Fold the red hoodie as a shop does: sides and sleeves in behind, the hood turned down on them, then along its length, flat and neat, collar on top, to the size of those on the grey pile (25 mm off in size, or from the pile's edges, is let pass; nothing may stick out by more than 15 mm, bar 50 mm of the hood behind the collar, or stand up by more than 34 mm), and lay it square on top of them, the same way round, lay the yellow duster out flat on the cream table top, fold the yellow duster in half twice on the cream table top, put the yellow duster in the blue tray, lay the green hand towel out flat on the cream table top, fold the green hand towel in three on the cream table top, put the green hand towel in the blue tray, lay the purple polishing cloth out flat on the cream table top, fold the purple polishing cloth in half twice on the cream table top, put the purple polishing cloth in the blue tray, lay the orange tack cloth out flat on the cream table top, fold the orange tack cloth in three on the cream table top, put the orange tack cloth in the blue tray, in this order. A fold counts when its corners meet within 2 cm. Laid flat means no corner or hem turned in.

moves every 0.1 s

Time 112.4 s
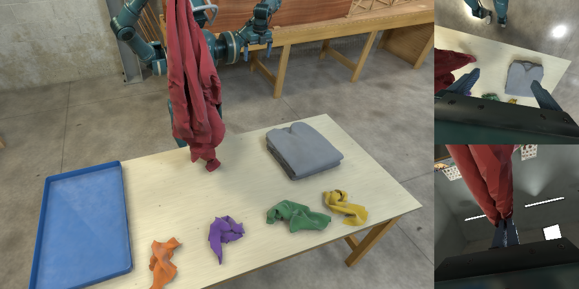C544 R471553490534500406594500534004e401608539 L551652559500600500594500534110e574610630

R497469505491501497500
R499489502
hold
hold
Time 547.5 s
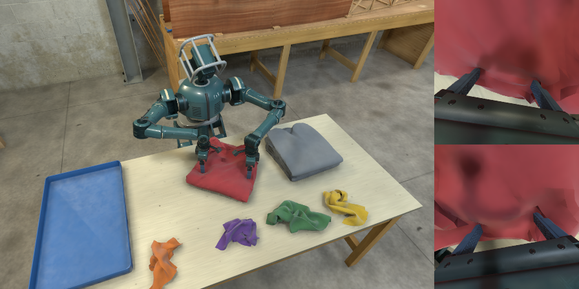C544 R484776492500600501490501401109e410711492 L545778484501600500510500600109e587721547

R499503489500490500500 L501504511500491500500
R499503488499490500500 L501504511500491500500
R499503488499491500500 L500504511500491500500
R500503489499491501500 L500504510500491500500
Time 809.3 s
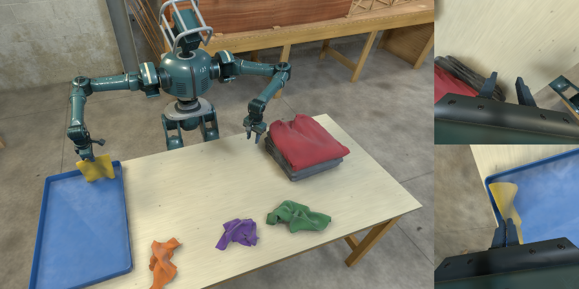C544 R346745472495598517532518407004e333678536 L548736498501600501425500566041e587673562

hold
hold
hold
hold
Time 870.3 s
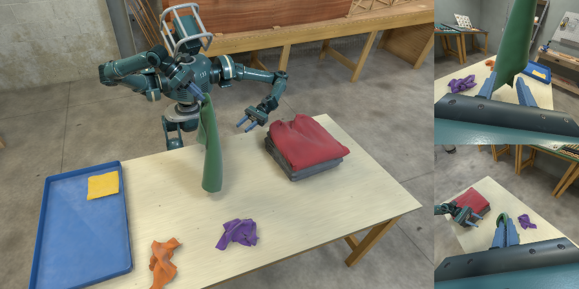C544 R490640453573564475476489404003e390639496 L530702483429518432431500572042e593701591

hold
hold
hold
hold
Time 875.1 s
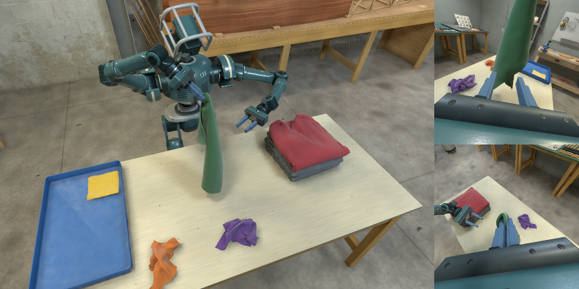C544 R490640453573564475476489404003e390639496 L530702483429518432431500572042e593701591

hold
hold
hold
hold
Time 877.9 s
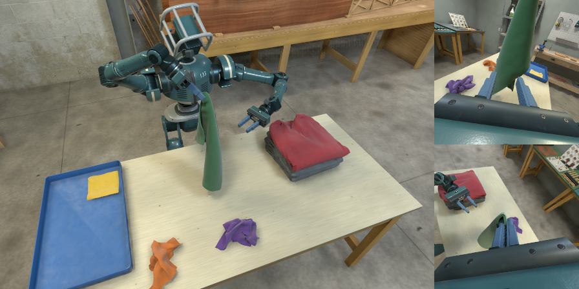C544 R489640454571566474504460408003e391640495 L532701482426517435434500575042e593702589

R499500502488489506500e499498502 L503498498500502500500
R499500503488489506500 L502498499
R500500503488489505500 L502499498500502500500
R499501502488489505500 L502499498500502500500
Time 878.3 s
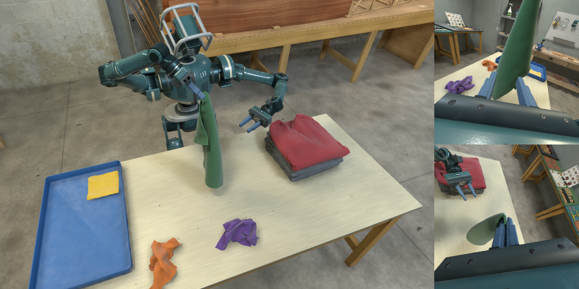C544 R489640455570567474522445420003e390640496 L533701481424517438437500577042e593702588

R499501502488490506500 L503498498500502500500
R500501502489490506500 L502499499500502500500
R500500503490489505500 L501499499500502500500
R499500502490489505500 L501500498
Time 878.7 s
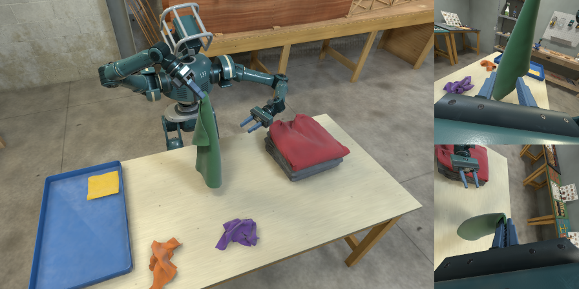C544 R489641456569568474540435435003e391641495 L534700481422517440439499579042e593703586

R499500501490490505500 L501499498500502500500
R500500502490490505500 L500499498
R500500502491490505500 L501499498500502500500
R500500502491490505500 L500499499500502500500
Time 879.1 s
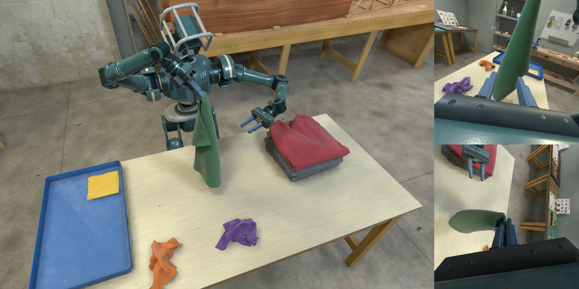C544 R488641457567569474553430452003e391641494 L534700480420517442441500581042e592703584

R500500502490489505500 L500499499500502500500
R499500502490489505500 L500499498
R499500502490490505500 L501499498500502500500
R499499502491490505500 L501499499500502500500
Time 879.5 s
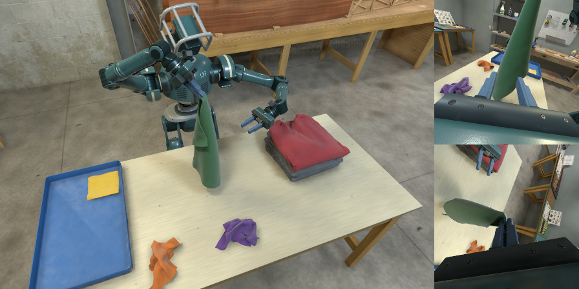C544 R488641458566570474565429473003e392642494 L534699479419517445444499583042e592704583

R500499502491490505500 L501499498500502500500
R500500501490490505500 L500499498
R499500502490489505500 L500499498499501501500
R499500502490489504500 L501499498499501501500
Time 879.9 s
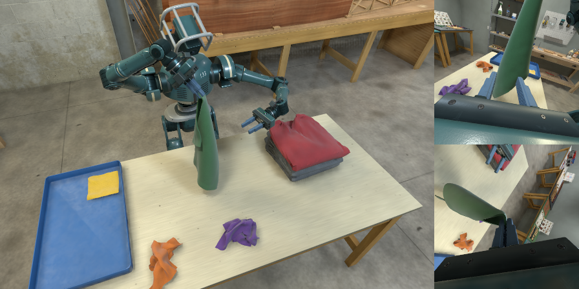C544 R488641459565571474573431495003e392642494 L534699478417516446445500584042e592704581

R499500501491489504500 L501499498
R499500501491489505500 L501499498500501500500
R499499502490489505500e500498502 L501499498500502501500
R499499502490490504500
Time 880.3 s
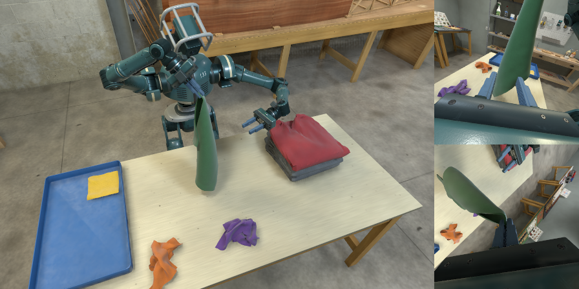C544 R487641459565572474576437517003e392642493 L535698477416515448447499585042e591705579

R499499502491490504500 L500499499
R499500502491489504500 L500499498499501501500
R500500502490489504500 L501500498
R500500501490489504500 L501500498500501500500
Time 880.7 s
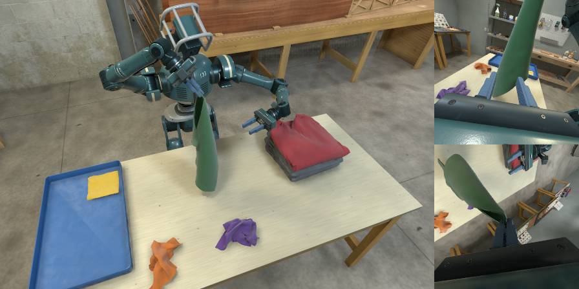C544 R487641460565572474575446539003e392643493 L535698477415514449448499585042e591706578

R500500502491490504500 L501499498500501500500
R500500501495494503500
hold
hold
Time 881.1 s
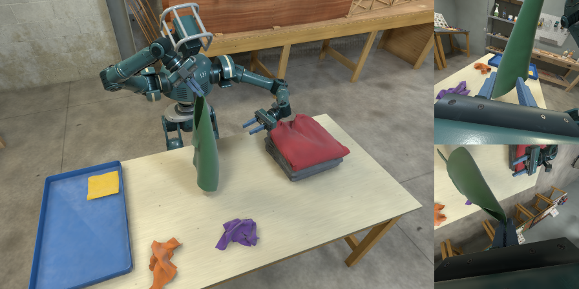C544 R487641460564572475573451547003e393643493 L535698476415514449449499586042e591706577

hold
hold
R500499500499500500500
hold
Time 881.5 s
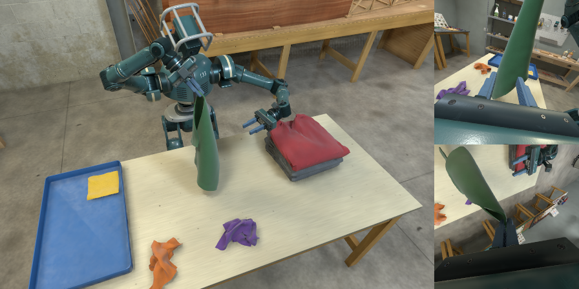C544 R487640460564572474574452548003e393643493 L535698476415514449449499586042e591706577

hold
hold
hold
hold
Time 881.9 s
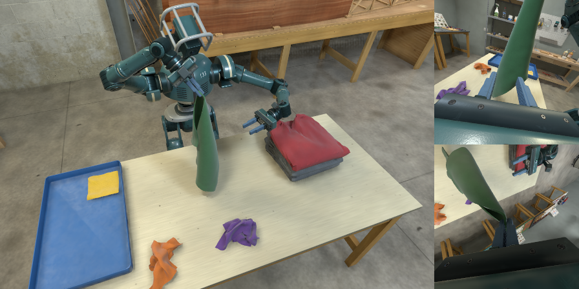C544 R487640460564572474574452548003e393643493 L535698476415514449449499586042e591706577

hold
hold
hold
hold
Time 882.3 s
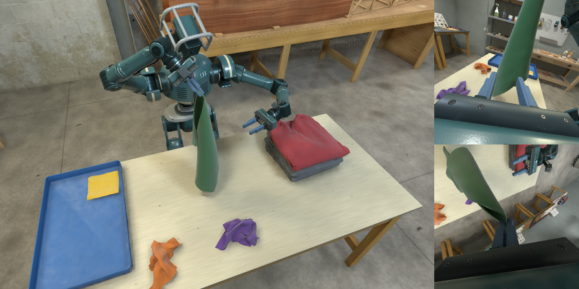C544 R487640460564572474574452548003e393643493 L535698476415514449449499586042e591706577

hold
hold
hold
hold
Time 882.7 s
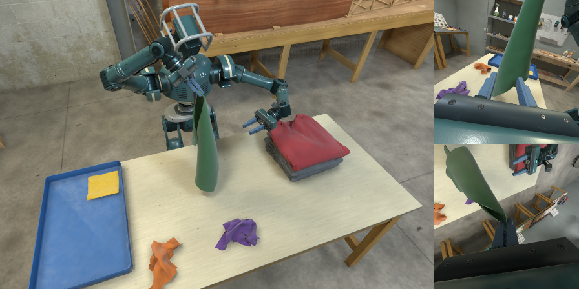C544 R487640460564572474574452547003e393643493 L535698476415514449449499586042e591706577

hold
hold
hold
hold
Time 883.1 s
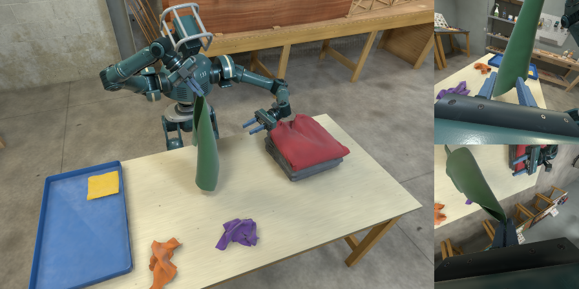C544 R487640460564572474574452547003e393643493 L535698476415514449449499586042e591706577

hold
hold
hold
hold
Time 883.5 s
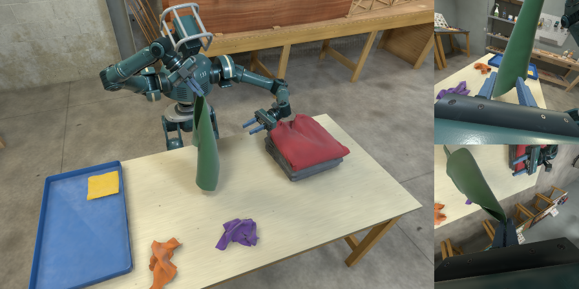C544 R487640460564572474574452547003e393643493 L535698476415514449449499586042e591706577

hold
hold
hold
hold
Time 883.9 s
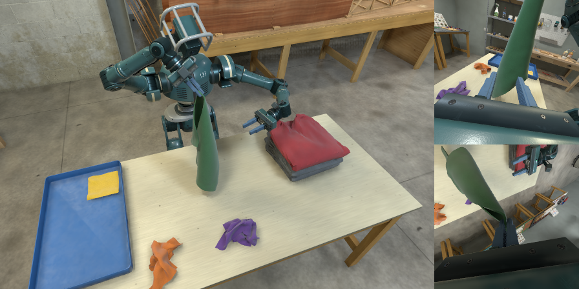C544 R487640460564572474574452547003e393643493 L535698476415514449449499586042e591706577

hold
hold
hold
hold
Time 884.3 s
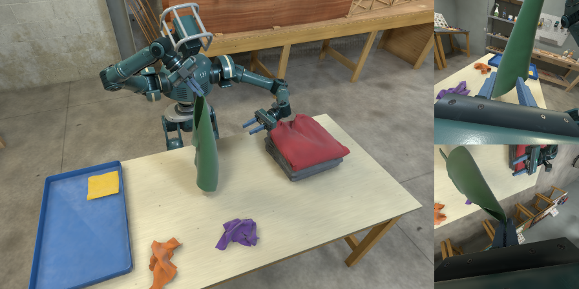C544 R487640460564572474574452548003e393643493 L535698476415514449449499586042e591706577

hold
hold
hold
R497500505500495500500 L497500499500503500496
R495501509500491500500 L495499499500506500500
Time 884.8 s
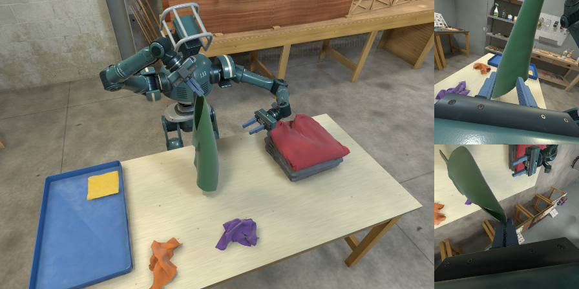C544 R487640461565572476572452550003e392644493 L535698476414514451450499587042e590706576

R494501509500490500500 L494499498500507500500
R494500510500489500500 L494500499500507500500
R495500511500489500500 L494500500500507500500
R494501511500490500500 L494499499500507500500
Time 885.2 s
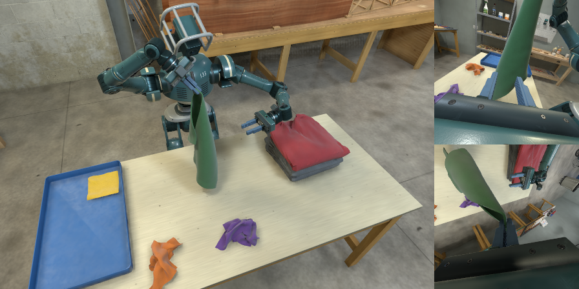C544 R484641465568572487563452560003e390646491 L532698476409514460460499592038e589707570

R494501510500490500500 L494500498500507500500
R495500510500490500500 L494500499500507500500
R495500510501490500500 L494500499500507500500e496497488
R495500510501489500500 L494499499500507500500
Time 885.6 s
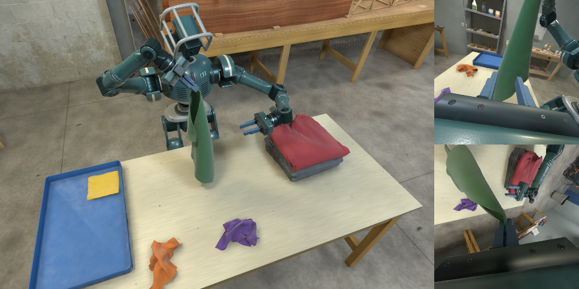C544 R482641470569572497553451569003e388649490 L530698475405514471470499595038e587707564

R494500510500489500500e496503499 L495499499499506500500
R494500510500490499500 L495500499500506500500
R495500512500490500500 L492500499500507500500
R495501512500490500500 L488500499500507500500
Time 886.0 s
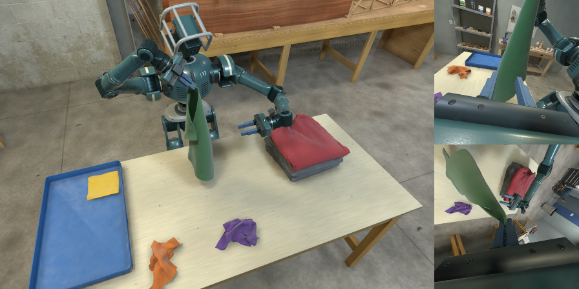C544 R479641475569572508542451577003e387650489 L527698474403514480480500598038e584706559

R495501512501490500500 L487500500500507500500
R495501513501490500500 L488500500500507500500
R495501513500490500500 L488500499500506500500
R494501512500490500500 L489500500500506500500
